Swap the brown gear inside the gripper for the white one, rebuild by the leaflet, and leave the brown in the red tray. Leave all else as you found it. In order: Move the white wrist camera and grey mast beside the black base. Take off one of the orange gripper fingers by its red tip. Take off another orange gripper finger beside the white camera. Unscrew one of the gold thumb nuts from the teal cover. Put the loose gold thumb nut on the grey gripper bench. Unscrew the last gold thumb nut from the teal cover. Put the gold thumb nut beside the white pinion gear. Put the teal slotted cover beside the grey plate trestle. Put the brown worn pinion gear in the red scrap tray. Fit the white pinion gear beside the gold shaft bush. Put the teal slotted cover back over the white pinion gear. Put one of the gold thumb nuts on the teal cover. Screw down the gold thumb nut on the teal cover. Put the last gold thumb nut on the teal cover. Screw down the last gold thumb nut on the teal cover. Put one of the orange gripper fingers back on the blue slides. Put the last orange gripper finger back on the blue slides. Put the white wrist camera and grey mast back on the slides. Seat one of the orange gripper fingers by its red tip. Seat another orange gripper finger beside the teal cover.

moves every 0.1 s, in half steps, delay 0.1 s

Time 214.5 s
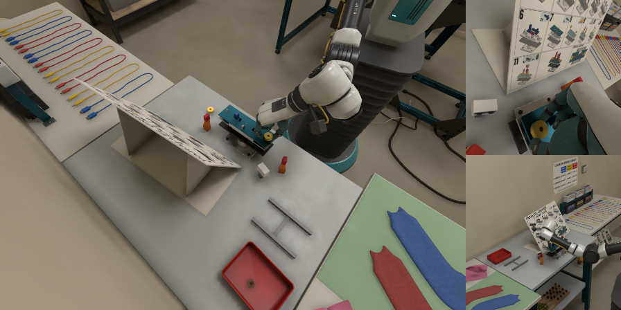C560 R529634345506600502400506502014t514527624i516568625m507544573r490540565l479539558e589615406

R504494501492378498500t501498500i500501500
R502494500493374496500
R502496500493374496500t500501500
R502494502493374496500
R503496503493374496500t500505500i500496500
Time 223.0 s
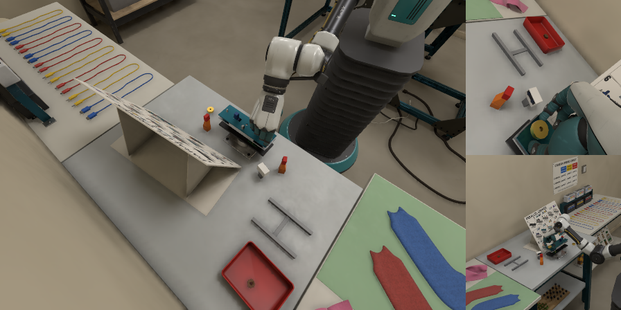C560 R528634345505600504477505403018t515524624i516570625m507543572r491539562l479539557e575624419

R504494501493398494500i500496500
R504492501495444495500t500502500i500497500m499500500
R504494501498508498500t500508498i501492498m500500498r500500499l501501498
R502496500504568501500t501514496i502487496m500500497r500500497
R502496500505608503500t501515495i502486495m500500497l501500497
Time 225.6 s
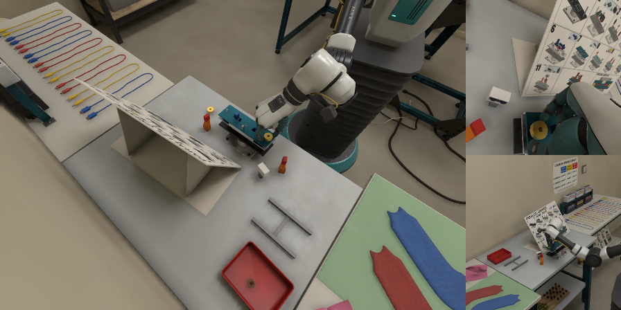C560 R529633345506600503408507461017t515525625i515569625m507545563r490542557l478540552e588622411

R502496500492374498500i500501500m500500506
R502496500493374496500m500500506r500498504l501498503
R502496500493374494500t500506500i500495500m500500506r500500505l500499505
R502494500491376494500i500495500l500499504
R503494503493400494500i500495500
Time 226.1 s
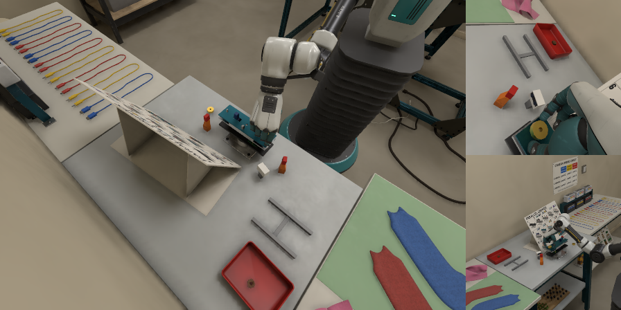C560 R528634345504600504488504401017t515524625i515570625m507543572r491540563l479539557e571622420

R503494503495444497500t500503499i500498499
R504496501500508498500t500508498i501493498m500500498r500500499l500501499
R504498501504568501500t501513496i502488496m500500497r499500497l501500497
R504496501505608503500t501514496i502487496l501501497
R504496501505624503500t502515495i502487496m500500497r500500497
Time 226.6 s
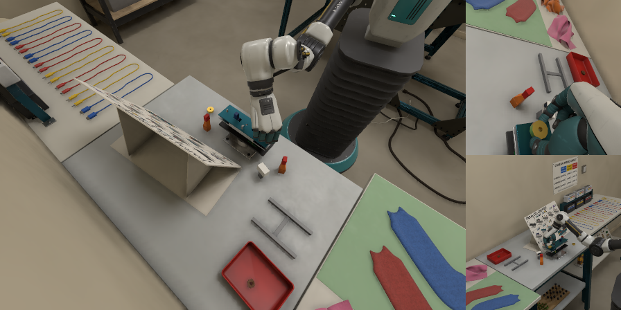C560 R528634345505600503515503401010t515529624i516564625m507544573r490541564l479539558e567618421

R504494501507628504500m500500497r500500497l501501498
R502496500507626504500t503514496m500500497l500500498
R504496501507628504500m500500497r500500497l500500498
R502494500509628504500
R504494501509624504500m500500497r500501497l500501498
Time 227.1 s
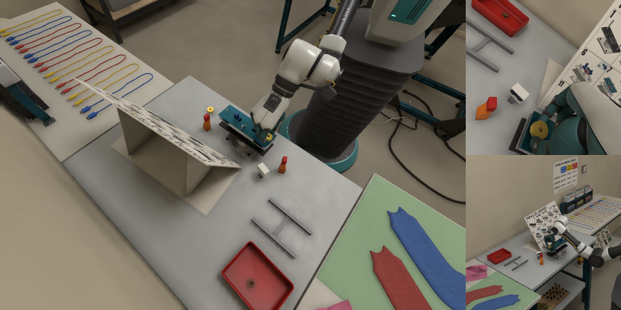C560 R528634345507600502423506436009t515530624i516564625m507544568r490541560l479540555e584625415

R504494499509616506500
R504494501507600506500t502510498i501492498r500500499l500500499
R504494501505560503500t500502500i500498500m500500501r500499501l500499501
R503496503502512500500t500498500i500501500m500500502
R503496503498456498500t500496500i500503500r500500501
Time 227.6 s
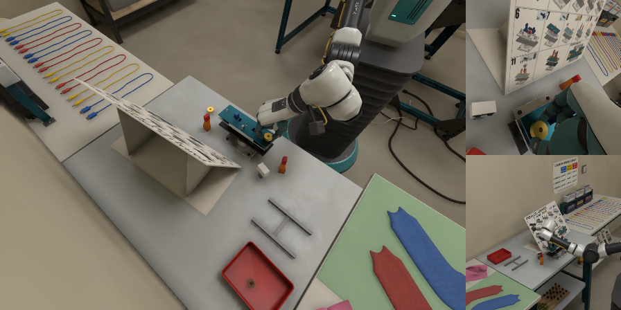C560 R529633345506600502401505516010t514529624i516565625m507544565r490541558l478540553e589612405

R503496503497416497500t501497500i500503500
R502496502494390499500
R502496502492380498500
R502496500492376498500
R502494500493374496500t500498500m500500502r500500502l501500502
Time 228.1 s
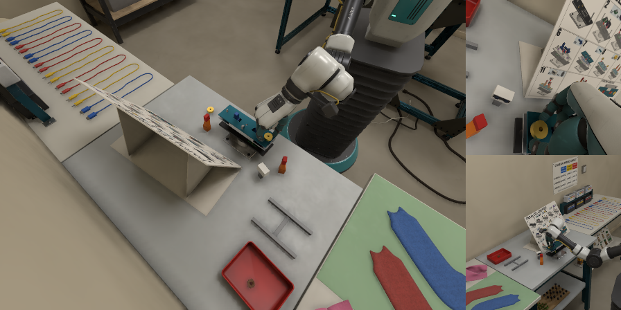C560 R529634345506600503412506453015t515526624i516568625m507544567r490541559l478540554e587623412

R502496500493374496500m500500504r500499503l500500503
R502496502493372496500t500504500i499497500m499500507r500500507l501499506
R504496501493374496500
R504494501493380494500i499497500
R502494500495418495500i500498500r500500501
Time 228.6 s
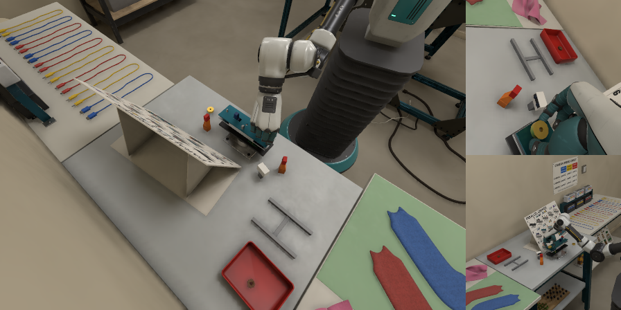C560 R529634345504600503497504400012t515528624i515567625m506543573r490540565l479539559e570622421

R502494502497466497500t501508498i501493498m500500498r500500498l500501498
R504496501500534500500t501514496i502487496m500500497r500500497l500500497
R504498501504586501500t500516495i502486496m500500497l501500497
R504496501506618501500i502486496m500500497r500500497l501500497
R504496501507626504500t502515495m500500497r500500497
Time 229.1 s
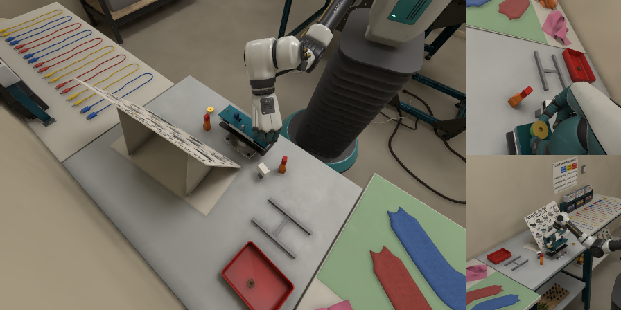C560 R529634345505600503508502400009t514530624i515564625m506544572r490540564l479539557e568620421

R502496500507628504500t504514496m500500497l500500497
R502496500507628504500m500500497r500500497
R502496500509628504500
R503496503509626504500m500500497r500501497l500501498
R502496500509622504500
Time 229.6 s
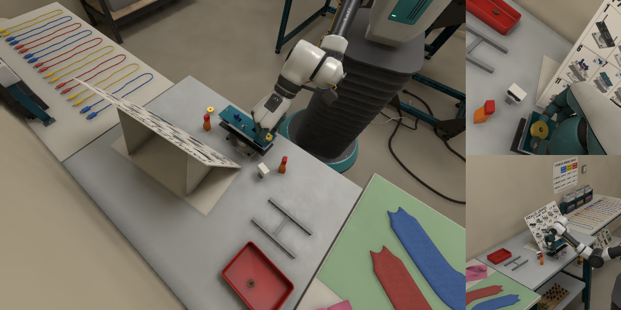C560 R529634345507600502418506442009t514530624i516564625m506544567r491540560l479539554e585624414

R502494500509616504500i502487496m500500498
R502494500507586504500t501507498i501494498
Rt500500499i500501500m500500501r500499501l500499501
R503494503500488500500t501498500i500503500m500500502
R503494503496440499500t501496500i500504500
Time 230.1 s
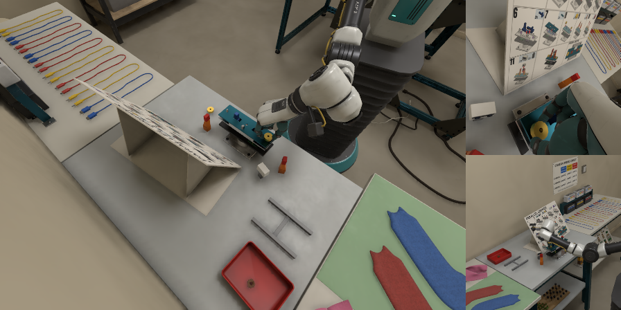C560 R528634345506600502402505517010t514529624i516564625m506544565r491541558l479540553e589611405

R503496503495406497500i500503500
R503498503494388499500
R502496502494380499500t500498500m500500502r500500502l500500501
R502498500492374498500m500500504l500500503
R502496500493374496500t500498500i499501500m500500505r499501504
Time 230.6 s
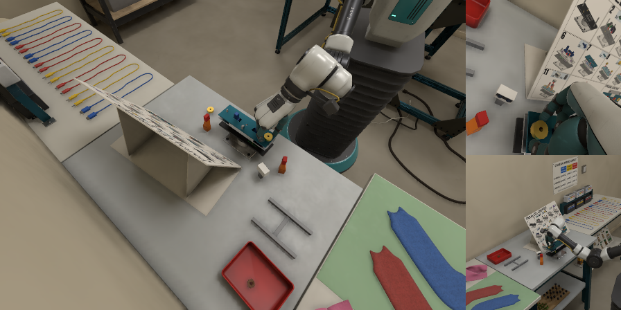C560 R529634345506600503415506448016t515525624i516569625m506544567r491540559l479539554e586624413

R503496503493374496500m500500505r499501504l501499503
R502496502493374496500t500504501i499497501m500500504r500500505l500500504
R502494502493374494500i500497501
R502494500493388494500i500496500r500500502
R502494500495430497500t500503499i500496499
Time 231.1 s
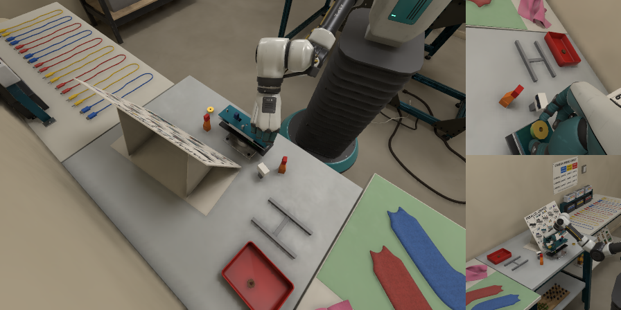C560 R528634345504600504502504400014t515526625i515568626m506543574r490540565l478539559e569621421

R504496501498486498500t501509498i501490498m500500499r500500499l501500499
R503496503502552500500t501514496i502485496m500500497r500500497l501500497
R503496503506598501500t502516495i503484495
R506496501505622503500m500500497r500500497
R504496501507626504500t502515496m500500497r500500497l501501497
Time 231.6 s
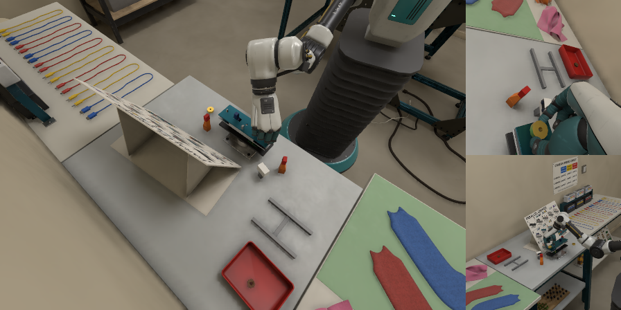C560 R528634345505600503502503400009t515530624i515565625m506543572r490540564l479539557e569621421

R506496501507626504500m500500497
R504496501507626504500t503515496m500500497r500500497
R504496501509626504500m500500497r500500497l500500498
R504494501509626504500
R504494499509618504500m500500497r500501497l500500498
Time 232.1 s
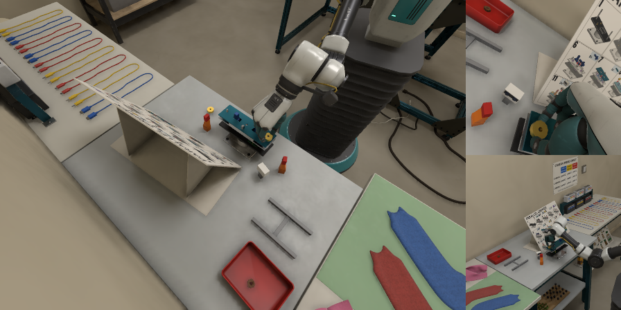C560 R528634345507600502415507448009t515530624i516564625m507544567r490540560l479540554e586624413

R504496501507608504500
R504494501505574503500
R504494501503536503500m500501498r499501499l500501499
hold
hold
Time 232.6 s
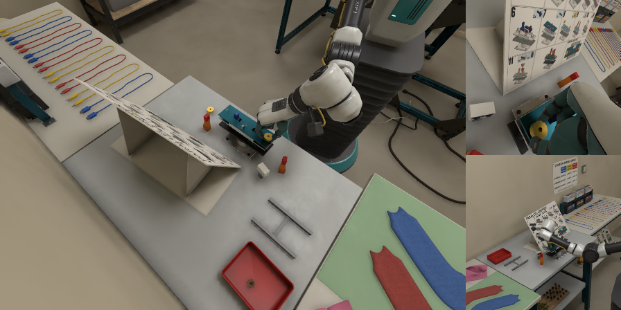C560 R529634345506600502402505518009t514530624i516564625m507544564r490541557l479540552e589611405

Rt503515496r500502499l500501499
hold
hold
R504494499
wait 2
Rt503512497i501488497
R504494501500492500500t501505499i500495499
R504494499498458498500t500499500i500501500
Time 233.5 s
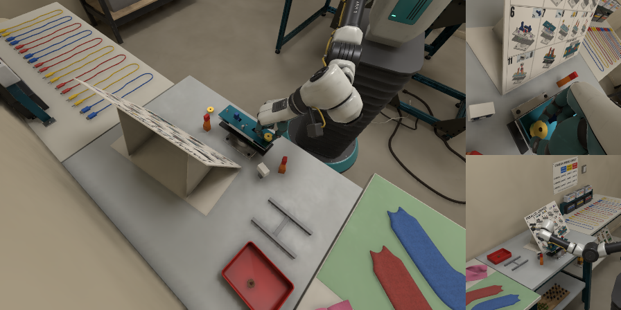C560 R529634345505600502402505519009t515530624i516565625m507545563r490543556l478542550e589611404

R502496500495420497500t500497500i501502500
R502496502493394496500t500495500i501504500
R501496504492382498500
R503496503492376498500
R502498502494374499500t500497500i499500500m500499505r500499502l500499501
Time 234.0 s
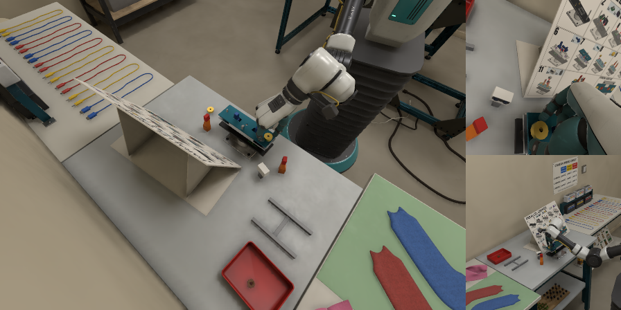C560 R529633344506600502410507457016t515526624i516569625m507545563r490543556l478542550e587622411

R502496502495374497500i499500500m500499506r500498506l500498505
R502496502493374496500t500503500i499498500m500499511r500497510l501498509
R503494503493374494500t501506500i500495500
R503496503493376494500
R502494502493408494500t500504499i500495499m500501501r500500501l500500501
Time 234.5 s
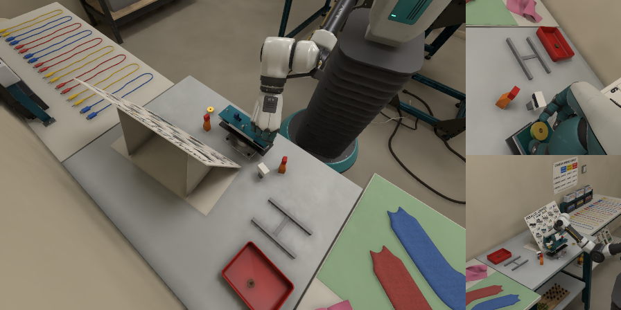C560 R529633345505600504492504400014t515526624i515568626m507543573r490540565l479539558e571622420

R502496502t500508498i501492498m500500498r500500498l500500498
R503498503500522500500t500514496i502486496m500500497r500500497
R503498503505578503500t500515496i502486496m500500497r500500497l501500497
R504498501507612504500t500515496i502485496m500500497r500500497
R502498500508624502500t502515496m500500497r500500497l501501498
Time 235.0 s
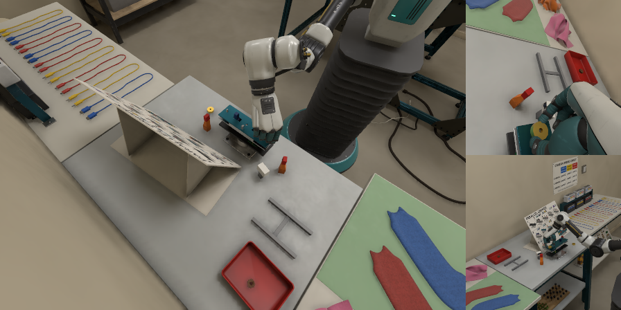C560 R529633345505600503511502401009t514530624i516564625m507543572r490540563l479539557e568619421

R502498500505626503500t504515496m500500497r500500497l500500498
R502498502507628504500t504514496i502487496m500500497r500500497l500500498
R503498503509626504500t504511497i501490497m500500497l500500498
R504498501509628504500t503508498i501492498m500500497r500501497l500501498
R504498501509622504500t502507498m500500497l500501498
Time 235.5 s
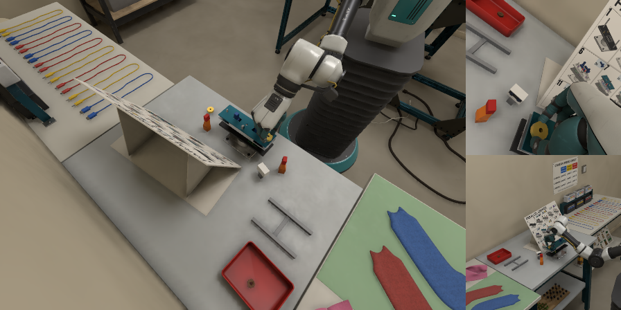C560 R529633345507600502421506440009t515530624i516564625m507544567r490540559l479540554e585624414

R504498501509616504500t502508498m500500497l500501498
R503496503507592504500t501505499i500495499m500500499l500500499
R505496503506552501500t500501500i500499500m500500502r500499501l500499501
R505496503502500500500t500498500i500502500
R504498501498446498500t500496500i500504500
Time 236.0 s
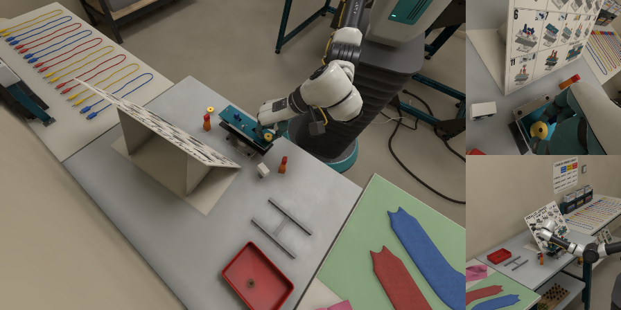C560 R529633345505600502402505517010t515530624i515565626m507544564r490541557l478541552e589612405

R504498501497408497500t500495500i500504500
R502496502495388497500
R502496502492378498500
R502496502492374498500t500498500m500500503r500500503l501500502
R502496502493374496500m500500505l501500504
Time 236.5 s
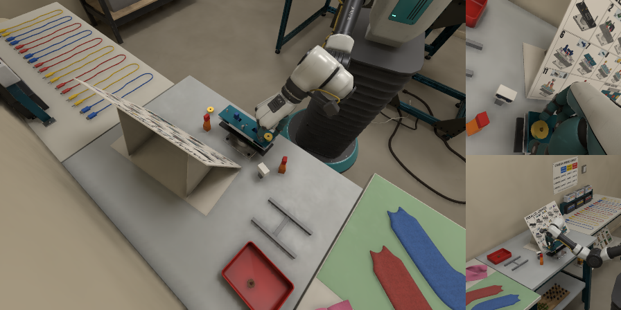C560 R529633345506600503414507450017t515525624i515570626m507544566r490540558l478540553e587623412

R502496502493374496500r500500503
R502496500493374496500t500505500i500494499m499500506r500501506l500499505
R504494501493376496500t500505500m499500504
R504494501493386494500
R502494502495428495500t500501500
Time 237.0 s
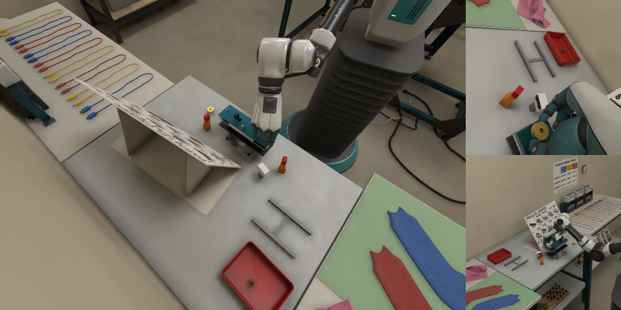C560 R529634345504600504501504400013t515527624i515567625m506543574r491540565l479539559e570621421

R502494502497480497500t501506498i501493498m500500499r499500498l500501499
R504496501502544500500t501513497i502488497m500500497r499500497l501500497
R504496501506594501500
R504496501506620501500t501512497i501488497m500500497r500500497l501500497
R502496500505626503500t502513496i501488496m500500497r500500497
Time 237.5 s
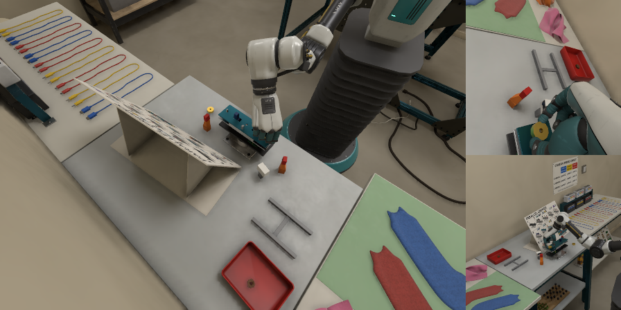C560 R529633345505600503504503400010t515529624i516564625m506543572r490540564l479539557e569621421

R502496500507628504500t502513496i501487496m500500497l501500497
R502496502509626504500t503514496i502485496m500500497r500500497l500500498
R502496502509628504500m500500497l500500498
R503496503509626504500
R503496503509622504500m500500497r500501497l500501498
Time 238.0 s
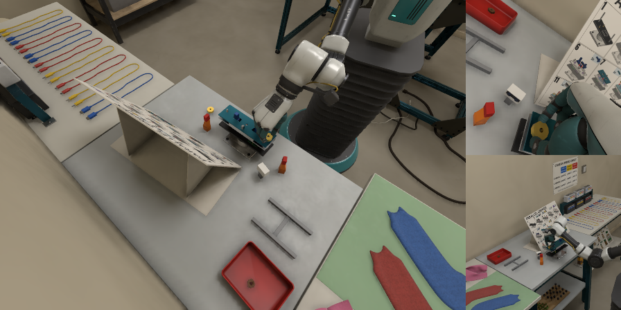C560 R529633344507600502416507446009t515529624i516564625m506543567r490540560l479539554e586624413

R503496503509612504500t501512497i501487496r500500498
R503494503507578504500t500505499i500495499m500500499r500500499l501500500
Rt500499500i500501500m500500502r500499502l500499501
R505496503500478498500t500497500i501503500r500500502
R503496503497430497500t500496500i501504500
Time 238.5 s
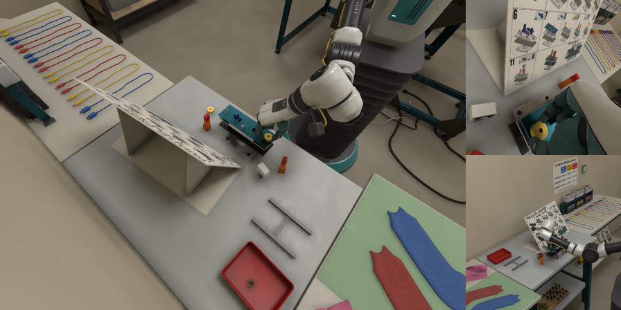C560 R529633344505600502402505517011t516529624i516565626m506543565r490540558l479540553e589611405

R503498503495396497500
R502496502494382499500
R502496500494376499500t500498500i499501500m500500503r500500502l501500502
R502496502493374496500m500500504l501499502
R502496502493374496500i499501500m500500505l500500502
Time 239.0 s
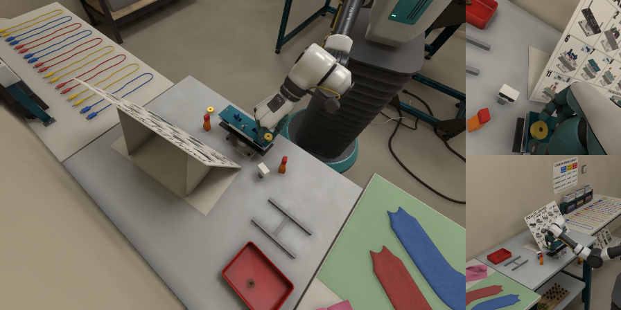C560 R529633345506600503418506443016t516525624i517569626m506543567r490540560l478539554e586624413

R502496502493374496500t499499500i499501500m500500504r500500502l500500502
R504496501493374496500t499504500i499495500m500500504r500500505l500501504
R504496501493374494500
R504496501493400494500
R502494500495446497500t501500500
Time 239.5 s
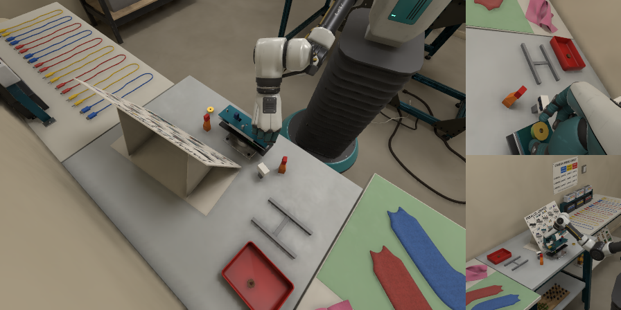C560 R529634345504600504509503400013t515526624i515567626m506543574r490540565l479539558e568620420

R502496502498508498500t501505499i501493498m500500499r500500499
R502496502504568501500t501511497i502488496m500500497r500500497l500500498
R502496502506608501500t501516496i503484495l501500497
R504494501507624504500t501514496i502485495m500500497r500500497
R502494500507626504500t503513497m500500497r500500497l501501498
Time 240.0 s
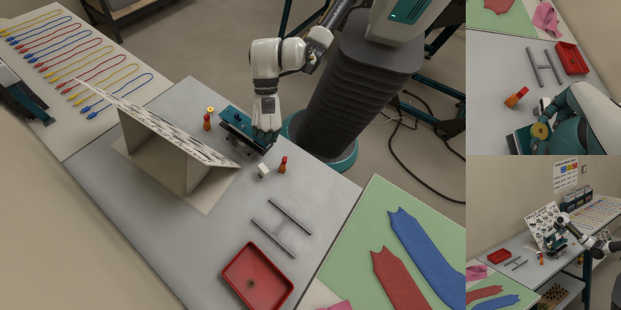C560 R529633345506600503496503400009t514529624i516563625m506543572r490540564l479539557e570622421

R502496500507626504500m500500497r500500497l501500498
R502496500507626504500m500500497r500500497l500500498
R503496503509628504500t503513496m500500497r500500497l500500498
R503496503509624504500
R505494503509620504500i502486496m500500497r500501497l500501498
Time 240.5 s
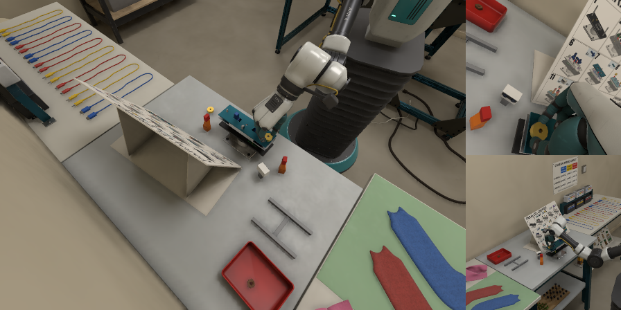C560 R529633344507600502412507454009t515529624i515563625m507543568r490540560l479540554e587623412

R505494503509600504500
R506494501505560503500
Ri502485495m500501498r499501499l500501499
R505494503502504500500
hold
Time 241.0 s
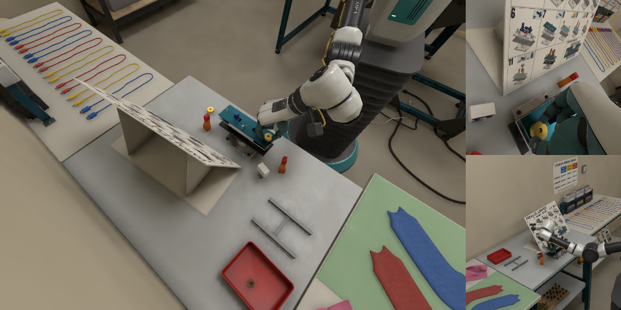C560 R528633345505600502402505518009t515530624i515564625m507544564r490541557l479541552e589611405

Rt501511497i502487496r500501499
Rt500504499i501495499
R506494501500496498500t500499500i500501500r500499500
R506494501498466498500t500497500i500503500r500499501
R504494501497428497500t500495500i500504500
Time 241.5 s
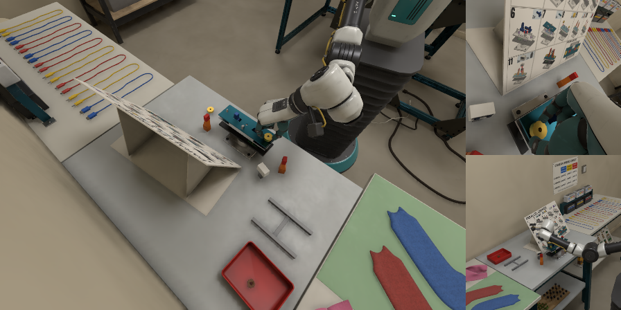C560 R529633345506600502402505517011t516529624i515566626m507544563r490541556l478542551e589611405

R502496502495396497500t500496500
R502496502493382496500
R502496502492378498500m500500501l500500501
R500496502492376498500i500501500m500499505r500500504l500500503
R500496502492374498500t499499501m500500506r500499504l501498505
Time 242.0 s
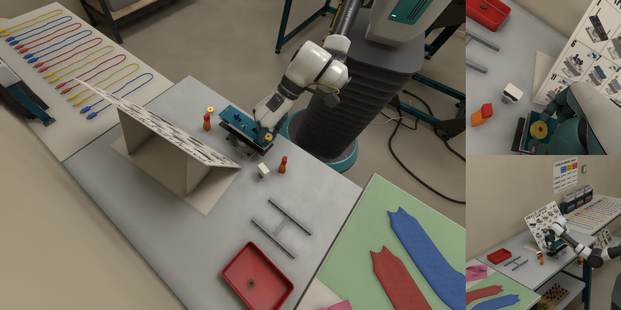C560 R529633345506600503425506435017t516525624i515569625m507544564r490541557l478542552e586624413

R500496500493372496500m500500506r500501505l500499503
R502496500493374494500t499503501i500495500m500500507r500500506l501498505
R502496500493376494500t500505500r500500505
R503496503493400494500t500505500i500495500
R503494503495446497500t500506499i500495499r500500501
